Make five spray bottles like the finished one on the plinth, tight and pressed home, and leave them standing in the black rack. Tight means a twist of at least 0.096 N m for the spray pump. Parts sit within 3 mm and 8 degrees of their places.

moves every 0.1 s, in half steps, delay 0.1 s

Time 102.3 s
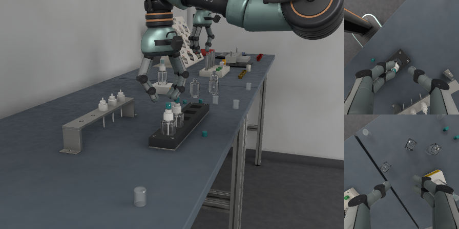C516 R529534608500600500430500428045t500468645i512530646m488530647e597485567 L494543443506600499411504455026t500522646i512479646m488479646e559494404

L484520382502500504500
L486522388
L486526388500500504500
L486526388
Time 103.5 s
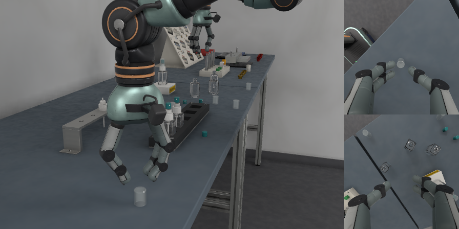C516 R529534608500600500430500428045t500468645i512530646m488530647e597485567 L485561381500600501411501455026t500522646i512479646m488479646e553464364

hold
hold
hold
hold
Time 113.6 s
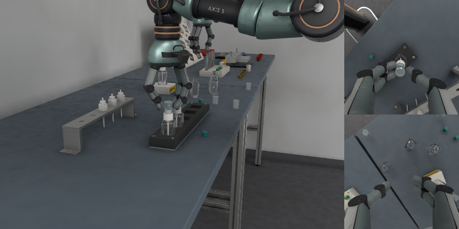C516 R529534608500600500430500428045t500468645i512530646m488530647e597485567 L496550453500600500410500455022t500519646i512480646m488480646e566498415

R504500500500504500500 L502496500m500500501
R510508503500510500500 L502490500
R519520510500524500500 L500478500
R534538519500546500500 L500464498
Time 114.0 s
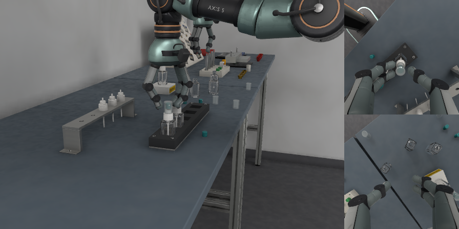C516 R530536609500600500426500433045t500468645i512530646m488530647e598485567 L496548453500600500410500455026t500522646i512479646m488479647e566498416

R548550528500566500500 L497454494
R555554533500578500500 L483446484
R549548531502572502500 L468446473
R533536517502546502500 L457456464
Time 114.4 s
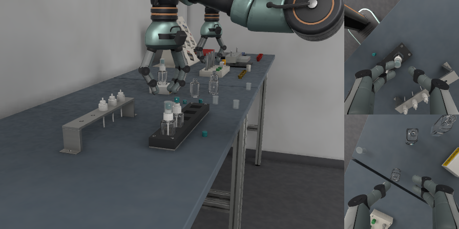C516 R540546615500600499403500475045t500468645i512530646m488530647e605486570 L494539451500600500410500455026t500522646i512479646m488479647e562497413

R519522508500526500500 L455470462
L468490473
L483502484
R502498500
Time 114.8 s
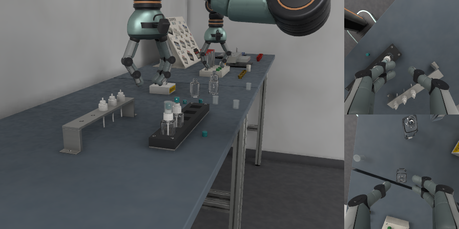C516 R543551617500600500400500492045t500468645i512530646m488530647e608487572 L485534445500600500410500455026t500522646i512479646m488479647e552493405

hold
hold
hold
R502508498502508500500 L500500498
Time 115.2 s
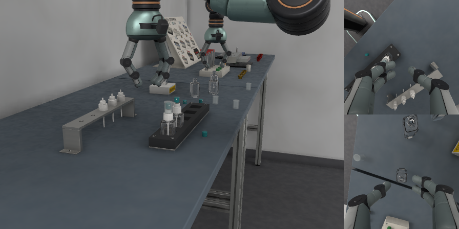C516 R543551617500600500400500491045t500468645i512530646m488530647e608487572 L485534445500600500410500455026t500522646i512479646m488479647e552493404

R502520498502514500500
R502540498500514500500
R500550500500508502500
R502544498500504502500
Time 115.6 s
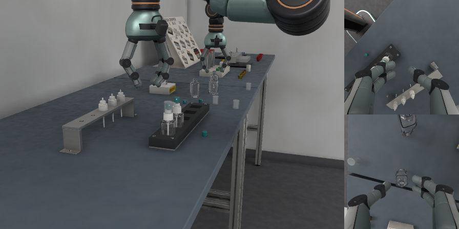C516 R543557617500600500400500500045t500468645i512530646m488530647e607487571 L485534445500600500410500455026t500522646i512479646m488479647e552493404

R502528498
R502512498
hold
hold
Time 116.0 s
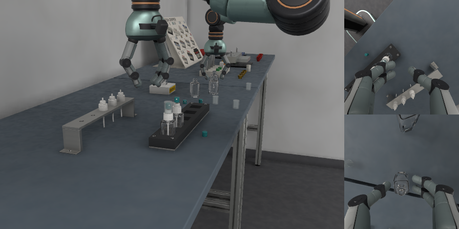C516 R543563617500600500400500501045t500468645i512530646m488530647e606487570 L485534445500600500410500455026t500522646i512479646m488479647e552493404

R502498500
hold
Rt500504500i500496500m500496500
R502498500t500505500i500495500m500495500
Rm500495500
R502498500t500505500i500495500m500495500
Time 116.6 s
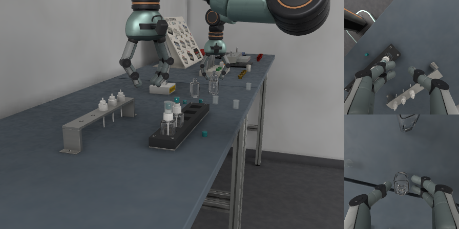C516 R543563617500600500400500501040t500471645i512528646m488528647e606487570 L485534445500600500410500455026t500522646i512479646m488479647e552493404

Rt500505500i500495500m500495500
R502492500m500495500
R502482498t500505500i500495500m500495500
R502462498t500502499i500499499m500498499
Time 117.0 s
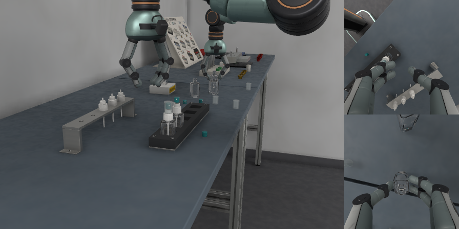C516 R543562617500600500400500501030t500476646i512523647m488523647e606487570 L485534445500600500410500455026t500522646i512479646m488479647e552493404

R502444498t500508497i500495498m500495498
R502430498t500512495i500492497m500492497
R502424498t500513495i500491497m500491497
R502442500t500512496m500490497
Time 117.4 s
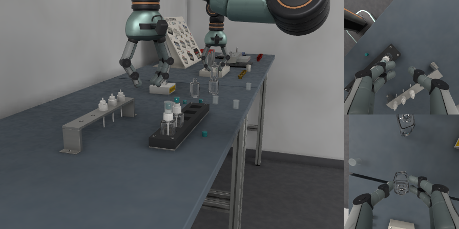C516 R543552617499600500400499501028t500477645i512522646m488522646e609487571 L485534445500600500410500455026t500522646i512479646m488479647e552493404

R500466500i500490497
hold
R500494500
R502498498
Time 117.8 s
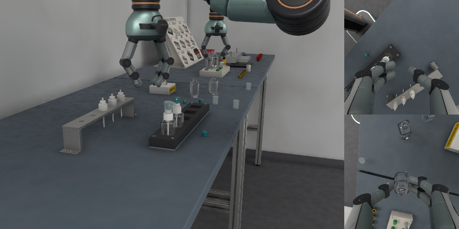C516 R543544617499600500400499501027t500478645i512522646m488522646e610486573 L485534445500600500410500455026t500522646i512479646m488479647e552493404

hold
hold
B500506506
B499518515
B499531526
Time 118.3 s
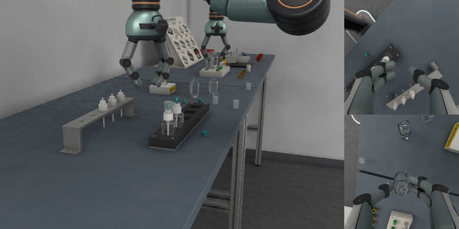C516 R542544617499600500400499500027t500478645i512522646m488522646e609486572 L485534444500600500411500455026t500522646i512479646m488479647e552493403

R495492486502500498500 B498542535
R495490484 B497552544
B496560550
B496564555
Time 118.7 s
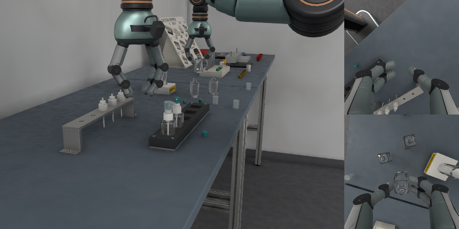C516 R521544593500600500400500490027t500478645i512522646m488522646e592487555 L482534416500600500416500446026t500522646i512479646m488479647e552493381

B495566557
B495565556
B496561552
B497555548
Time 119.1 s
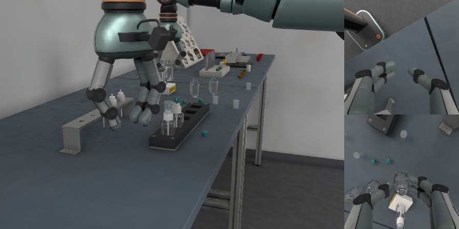C516 R493544549500600500403500474027t500478645i512522646m488522646e569486524 L483534368500600500425500433026t500522646i512479646m488479647e559493347

B497546541
B498536532
B499525522
B500512510
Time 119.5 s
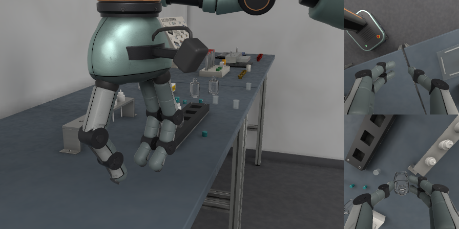C516 R477543513500600501407500462027t500478645i512522646m488522646e555486499 L489535332500600501434501425026t500522646i512479646m488479647e567493321

hold
hold
hold
hold
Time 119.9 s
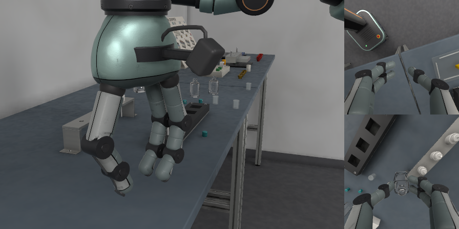C516 R475544509500600500408500461027t500478645i512522646m488522646e553486495 L491534328500600500436500423026t500522646i512479646m488479647e568493318

hold
R503496494
hold
hold
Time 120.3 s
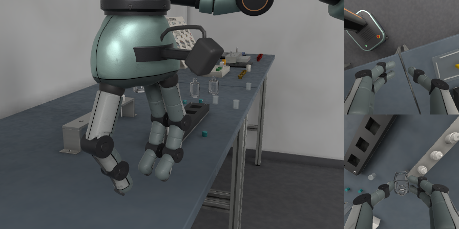C516 R475543509500600500408500461027t500478645i512522646m488522646e553486495 L491534328500600500436500423026t500522646i512479646m488479647e568493318

hold
R510500495500506500500
R522500484500512500500
R545504464500526500500
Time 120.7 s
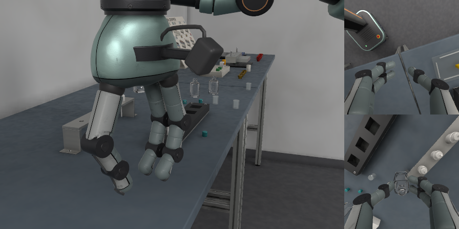C516 R475544509500600500407500462027t500478645i512522646m488522646e554487495 L490534328500600500436500423026t500522646i512479646m488479647e568493318

R569508446500542500500
R588514432500556502500
R597518424500562502500
R597522424498562500500
